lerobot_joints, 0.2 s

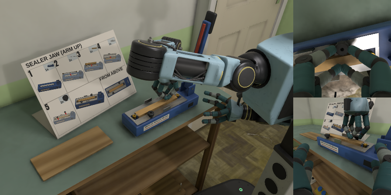R joints -28 11 -66 118 -66 -9 135, 206 196 92, 56 83 -2, 83 -56 1, 112, tips 19 -66 131, 19 66 131, -19 66 131, -19 -66 131. L joints -19 106 7 134 -87 70 -42, 340 308 84, 0 0 -100, 2 -100 0, 17, tips 19 17 131, 19 -17 131, -19 -6 127, -19 4 127. Torso joints 650. Base. Camera -430 750 757, 71 -33 -62, -39 -92 4
{"right_j1.pos": -27.9, "right_j2.pos": 11.3, "right_j3.pos": -66.4, "right_j4.pos": 118.1, "right_j5.pos": -66.3, "right_j6.pos": -9.4, "right_j7.pos": 134.6, "right_grip.pos": 100, "right_thumb_x.pos": 18.6, "right_thumb_y.pos": -65.9, "right_thumb_z.pos": 131.1, "right_index_x.pos": 18.6, "right_index_y.pos": 65.7, "right_index_z.pos": 131.2, "right_middle_x.pos": -18.6, "right_middle_y.pos": 65.7, "right_middle_z.pos": 131.2, "right_ring_x.pos": -18.6, "right_ring_y.pos": -65.8, "right_ring_z.pos": 131.2, "left_j1.pos": -19.1, "left_j2.pos": 106.5, "left_j3.pos": 7.4, "left_j4.pos": 133.8, "left_j5.pos": -87.0, "left_j6.pos": 70.4, "left_j7.pos": -42.0, "left_grip.pos": 16, "left_thumb_x.pos": 19.2, "left_thumb_y.pos": 16.5, "left_thumb_z.pos": 130.5, "left_index_x.pos": 18.6, "left_index_y.pos": -17.1, "left_index_z.pos": 131.0, "left_middle_x.pos": -18.6, "left_middle_y.pos": -6.2, "left_middle_z.pos": 126.9, "left_ring_x.pos": -18.6, "left_ring_y.pos": 3.9, "left_ring_z.pos": 126.8, "t1.pos": 650.3, "forward.pos": 0.0, "left.pos": 0.0, "turn_left.pos": 0.0}

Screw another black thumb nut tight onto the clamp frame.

{"right_j1.pos": -28.0, "right_j2.pos": 11.3, "right_j3.pos": -66.3, "right_j4.pos": 118.0, "right_j5.pos": -66.4, "right_j6.pos": -9.4, "right_j7.pos": 134.6, "right_grip.pos": 100, "right_thumb_x.pos": 18.6, "right_thumb_y.pos": -65.8, "right_thumb_z.pos": 131.2, "right_index_x.pos": 18.6, "right_index_y.pos": 65.7, "right_index_z.pos": 131.2, "right_middle_x.pos": -18.6, "right_middle_y.pos": 65.7, "right_middle_z.pos": 131.2, "right_ring_x.pos": -18.6, "right_ring_y.pos": -65.7, "right_ring_z.pos": 131.2, "left_j1.pos": -18.5, "left_j2.pos": 106.0, "left_j3.pos": 6.9, "left_j4.pos": 133.7, "left_j5.pos": -87.0, "left_j6.pos": 70.8, "left_j7.pos": -44.8, "left_grip.pos": 2, "left_thumb_x.pos": 18.4, "left_thumb_y.pos": -7.1, "left_thumb_z.pos": 119.7, "left_index_x.pos": 18.6, "left_index_y.pos": 16.2, "left_index_z.pos": 112.2, "left_middle_x.pos": -18.6, "left_middle_y.pos": 14.0, "left_middle_z.pos": 114.0, "left_ring_x.pos": -18.6, "left_ring_y.pos": -16.9, "left_ring_z.pos": 113.6, "t1.pos": 650.4, "forward.pos": -0.1, "left.pos": 0.0, "turn_left.pos": 0.0}
